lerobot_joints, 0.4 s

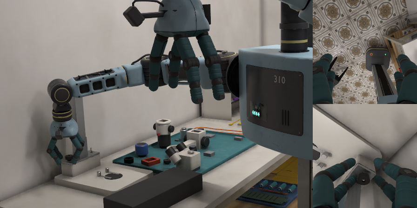R joints 81 78 -88 70 82 -85 20, 436 -600 86, -6 -14 -99, 89 -46 1, 31, tips 18 -24 131, 19 23 131, -19 25 131, -19 -24 131. L joints 132 35 -103 66 -62 115 -56, 494 237 430, 0 0 -100, 0 -100 0, 112, tips 19 66 131, 19 -66 131, -19 -66 131, -19 66 131. Torso joints 627. Base. Camera 887 901 567, -45 -87 -20, -88 47 -5
{"right_j1.pos": 80.9, "right_j2.pos": 78.2, "right_j3.pos": -88.1, "right_j4.pos": 70.2, "right_j5.pos": 82.4, "right_j6.pos": -85.1, "right_j7.pos": 20.2, "right_grip.pos": 28, "right_thumb_x.pos": 18.5, "right_thumb_y.pos": -23.7, "right_thumb_z.pos": 131.2, "right_index_x.pos": 18.6, "right_index_y.pos": 23.3, "right_index_z.pos": 130.7, "right_middle_x.pos": -18.6, "right_middle_y.pos": 24.7, "right_middle_z.pos": 131.0, "right_ring_x.pos": -18.6, "right_ring_y.pos": -23.9, "right_ring_z.pos": 130.9, "left_j1.pos": 132.3, "left_j2.pos": 34.5, "left_j3.pos": -102.6, "left_j4.pos": 66.3, "left_j5.pos": -62.3, "left_j6.pos": 114.5, "left_j7.pos": -56.0, "left_grip.pos": 100, "left_thumb_x.pos": 18.6, "left_thumb_y.pos": 66.1, "left_thumb_z.pos": 131.0, "left_index_x.pos": 18.6, "left_index_y.pos": -66.1, "left_index_z.pos": 131.0, "left_middle_x.pos": -18.6, "left_middle_y.pos": -66.1, "left_middle_z.pos": 131.0, "left_ring_x.pos": -18.6, "left_ring_y.pos": 66.1, "left_ring_z.pos": 131.0, "t1.pos": 627.3, "forward.pos": 0.0, "left.pos": 0.0, "turn_left.pos": 0.0}

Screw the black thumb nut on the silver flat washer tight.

{"right_j1.pos": 80.1, "right_j2.pos": 80.5, "right_j3.pos": -87.5, "right_j4.pos": 73.6, "right_j5.pos": 82.3, "right_j6.pos": -83.6, "right_j7.pos": 8.8, "right_grip.pos": 28, "right_thumb_x.pos": 18.5, "right_thumb_y.pos": -23.9, "right_thumb_z.pos": 131.3, "right_index_x.pos": 18.6, "right_index_y.pos": 23.8, "right_index_z.pos": 130.8, "right_middle_x.pos": -18.6, "right_middle_y.pos": 24.3, "right_middle_z.pos": 131.1, "right_ring_x.pos": -18.6, "right_ring_y.pos": -24.2, "right_ring_z.pos": 131.1, "left_j1.pos": 132.3, "left_j2.pos": 34.5, "left_j3.pos": -102.7, "left_j4.pos": 66.3, "left_j5.pos": -62.3, "left_j6.pos": 114.5, "left_j7.pos": -56.1, "left_grip.pos": 100, "left_thumb_x.pos": 18.6, "left_thumb_y.pos": 66.1, "left_thumb_z.pos": 131.0, "left_index_x.pos": 18.6, "left_index_y.pos": -66.1, "left_index_z.pos": 131.0, "left_middle_x.pos": -18.6, "left_middle_y.pos": -66.1, "left_middle_z.pos": 131.0, "left_ring_x.pos": -18.6, "left_ring_y.pos": 66.1, "left_ring_z.pos": 131.0, "t1.pos": 627.3, "forward.pos": 0.0, "left.pos": 0.0, "turn_left.pos": 0.0}
